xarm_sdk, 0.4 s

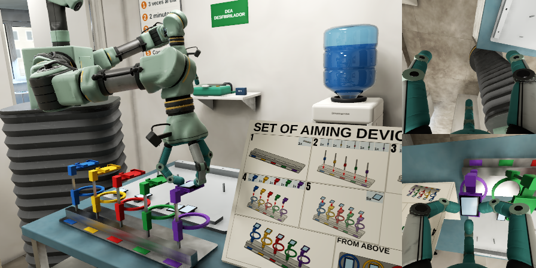R 466 -667 149, 11 -9 -99, -33 94 -12, 34, tips 0 -26 133, 23 13 133, -19 11 131. L 448 64 307, 0 0 -100, 0 -100 0, 142, tips 0 82 147, 71 -41 147, -71 -41 147. Base. Camera 455 -1375 407, 4 98 -21, 100 -6 -6
right.set_servo_cartesian([465.8, -666.8, 149.1, -173.0, 4.2, -160.1])
right.set_gripper_position(204)
right.move_thumb(0.0, -26.2, 133.1)
right.move_index(23.0, 13.4, 132.8)
right.move_middle(-19.5, 11.0, 131.3)
left.set_servo_cartesian([448.0, 63.5, 307.1, -179.9, 0.1, 0.0])
left.set_gripper_position(850)
left.move_thumb(0.0, 82.0, 146.6)
left.move_index(71.1, -41.0, 146.5)
left.move_middle(-71.1, -41.0, 146.5)
base.move(0.0, 0.0, 0.0)

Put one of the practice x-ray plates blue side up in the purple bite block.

right.set_servo_cartesian([466.3, -666.1, 146.0, -177.6, -0.5, -160.7])
right.set_gripper_position(113)
right.move_thumb(0.0, -22.5, 131.8)
right.move_index(20.2, 8.9, 130.7)
right.move_middle(-19.3, 10.8, 131.1)
left.set_servo_cartesian([448.7, 63.9, 306.8, -179.9, 0.1, 0.0])
